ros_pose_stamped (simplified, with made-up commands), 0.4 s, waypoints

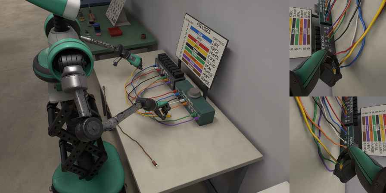R 472 -272 61, 48 -38 -79, 63 78 1, 0, tips 18 36 106, 19 56 108, 7 45 63, -11 43 56, -22 42 51. L 506 306 62, 49 37 -79, -56 83 4, 0, tips 17 -36 106, 20 -55 109, 6 -45 63, -10 -43 56, -22 -42 51. Base. Camera 6 -1169 982, 27 74 -61, 94 -35 0
right_pose: {position: {x: 0.4721, y: -0.2719, z: 0.0609}, orientation: {x: 0.316, y: 0.892, z: -0.102, w: 0.306}}
right_gripper: {position: 0.0000}
right_thumb: {thumb_x: 0.0179, thumb_y: 0.0364, thumb_z: 0.1057}
right_index: {index_x: 0.0186, index_y: 0.0556, index_z: 0.1077}
right_middle: {middle_x: 0.0066, middle_y: 0.0450, middle_z: 0.0625}
right_ring: {ring_x: -0.0105, ring_y: 0.0431, ring_z: 0.0562}
right_little: {little_x: -0.0220, little_y: 0.0416, little_z: 0.0511}
left_pose: {position: {x: 0.5063, y: 0.3060, z: 0.0618}, orientation: {x: -0.268, y: 0.907, z: 0.115, w: 0.305}}
left_gripper: {position: 0.0000}
left_thumb: {thumb_x: 0.0171, thumb_y: -0.0357, thumb_z: 0.1062}
left_index: {index_x: 0.0201, index_y: -0.0553, index_z: 0.1087}
left_middle: {middle_x: 0.0063, middle_y: -0.0451, middle_z: 0.0630}
left_ring: {ring_x: -0.0102, ring_y: -0.0427, ring_z: 0.0560}
left_little: {little_x: -0.0218, little_y: -0.0419, little_z: 0.0513}
base: {forward: 0.0000, left: 0.0000, turn_left: 0.000}

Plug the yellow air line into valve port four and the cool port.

right_pose: {position: {x: 0.5356, y: -0.2435, z: 0.0565}, orientation: {x: 0.147, y: 0.939, z: -0.029, w: 0.308}}
right_thumb: {thumb_x: 0.0188, thumb_y: 0.0438, thumb_z: 0.1019}
right_index: {index_x: 0.0206, index_y: 0.0485, index_z: 0.1035}
right_middle: {middle_x: 0.0066, middle_y: 0.0452, middle_z: 0.0633}
right_ring: {ring_x: -0.0108, ring_y: 0.0433, ring_z: 0.0559}
right_little: {little_x: -0.0216, little_y: 0.0416, little_z: 0.0511}
left_pose: {position: {x: 0.5499, y: 0.2536, z: 0.0588}, orientation: {x: -0.110, y: 0.942, z: 0.066, w: 0.310}}
left_thumb: {thumb_x: 0.0182, thumb_y: -0.0442, thumb_z: 0.1016}
left_index: {index_x: 0.0207, index_y: -0.0464, index_z: 0.1036}
left_middle: {middle_x: 0.0063, middle_y: -0.0452, middle_z: 0.0629}
left_ring: {ring_x: -0.0107, ring_y: -0.0422, ring_z: 0.0564}
left_little: {little_x: -0.0214, little_y: -0.0419, little_z: 0.0513}
